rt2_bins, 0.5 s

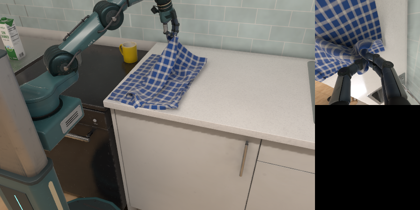R 596 -297 243, 26 -15 -95, 88 -36 30, 0, tips 0 -7 121, 10 2 123, -10 2 123. Camera -503 -665 699, 75 31 -58, 36 -93 -4

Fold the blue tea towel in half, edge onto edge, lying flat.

0 155 163 109 116 139 196 255 128 128 128 128 128 128 128 128 128
